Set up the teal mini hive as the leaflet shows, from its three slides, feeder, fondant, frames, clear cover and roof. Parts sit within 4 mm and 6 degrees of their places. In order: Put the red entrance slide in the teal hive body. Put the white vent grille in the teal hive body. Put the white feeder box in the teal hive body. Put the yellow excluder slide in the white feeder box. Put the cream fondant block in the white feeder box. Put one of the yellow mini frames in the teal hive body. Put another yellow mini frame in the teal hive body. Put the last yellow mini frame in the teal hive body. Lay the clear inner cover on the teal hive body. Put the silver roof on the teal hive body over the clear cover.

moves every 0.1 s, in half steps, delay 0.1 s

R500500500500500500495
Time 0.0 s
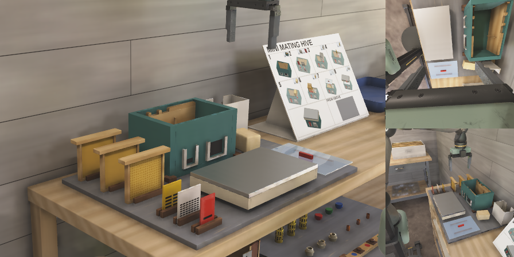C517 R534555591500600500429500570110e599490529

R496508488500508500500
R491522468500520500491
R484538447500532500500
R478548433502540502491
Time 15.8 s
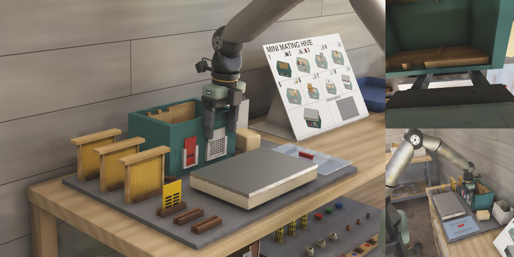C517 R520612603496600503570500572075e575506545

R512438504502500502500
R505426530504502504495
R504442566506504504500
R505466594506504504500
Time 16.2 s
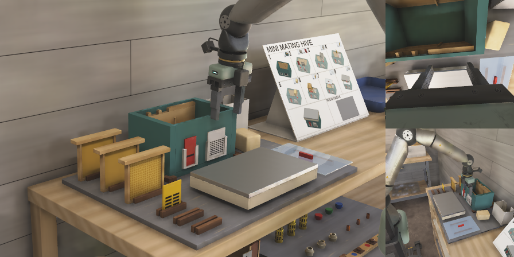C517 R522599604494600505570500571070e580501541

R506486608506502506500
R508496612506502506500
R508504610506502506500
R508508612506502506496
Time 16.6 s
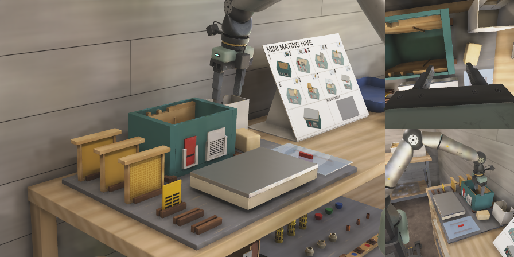C517 R524594626491599509572500570070e579507551

R508508612506502506500
R506510610506502504500
R507512606506502504500
R505514594506502506500
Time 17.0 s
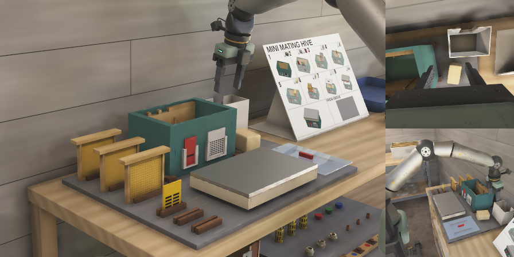C517 R525596651487598513573500569066e577520567

R504518566504502504500
R501524534
R500518512
R500508504502500502500
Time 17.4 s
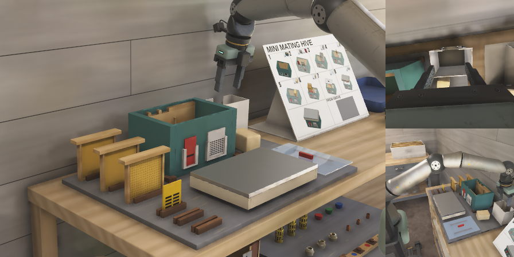C517 R526600666485598515573500568066e577533577

R500502502
hold
hold
hold
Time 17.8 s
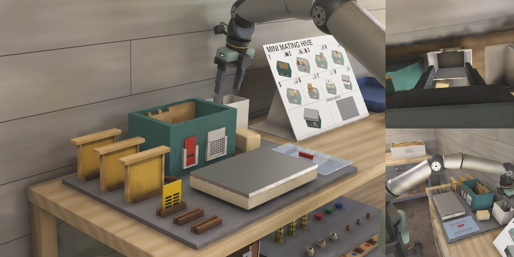C517 R526601667484597516573501568066e577533578

R500522500500502500506
R502544500500502500510
R502548498
R500538498502502498505
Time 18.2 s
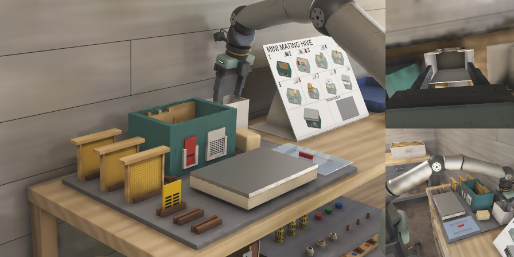C517 R527607667485597516574501567076e577534578

R500522500
R500508500500500500508
hold
hold
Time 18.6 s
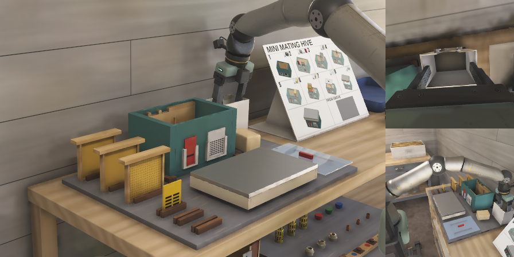C517 R527611667485597517574500567086e576535578

R500490500
R500478500500498500500
R498466494500488500500
R496458486500476500500
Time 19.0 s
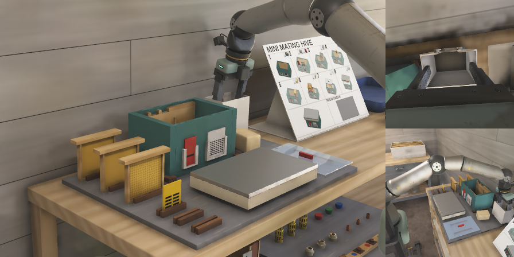C517 R527608666485597517573500568085e576534578

R497448482500468500500
R497444482500464500500
R497444482500464500500
R499446482500466500500
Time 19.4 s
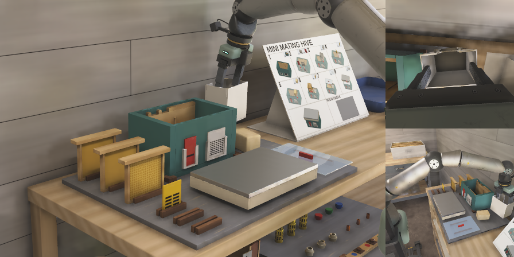C517 R526597663481597513554500584085e579529576

R497446482500466500500
R497448482500464500500
R497452482500464500500
R497454482500464500500
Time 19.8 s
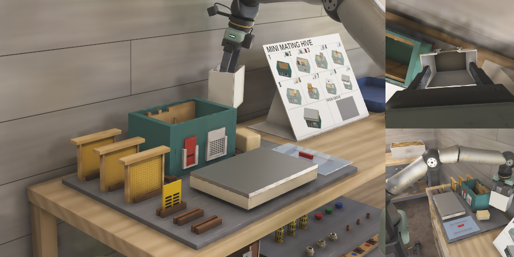C517 R525585659479597507530499595085e582526576

R495458482498464500500
R493460482498466500500
R491458478500466500500
R487456470500466500500
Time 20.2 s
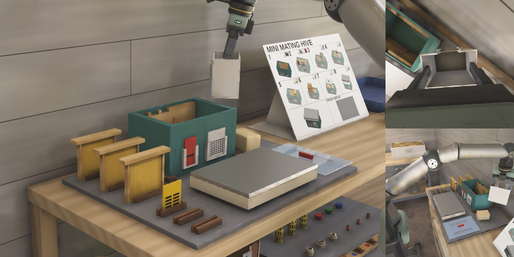C517 R524576654478597501503500600085e583527577

R477466463500464500500
R467480457500464500500
R464492449500466500500
R466500447500466500500
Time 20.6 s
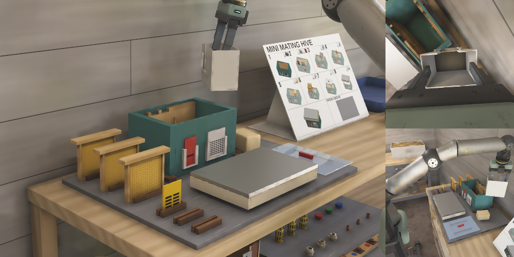C517 R518569646478597495476500597085e581526575

R472506449500464500500
R476508451500464500500
R478506451500466500500
R478508449500466500500
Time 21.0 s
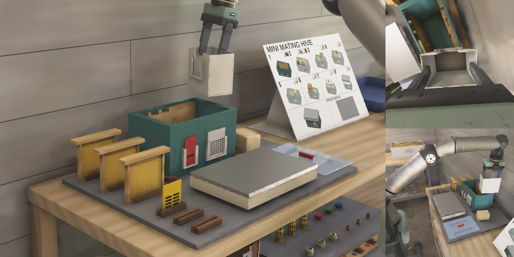C517 R512570634480597489450500587085e580522571

R478508451500466500500
R479508455498470500500
R487514470498480500500
R493516484500490500500
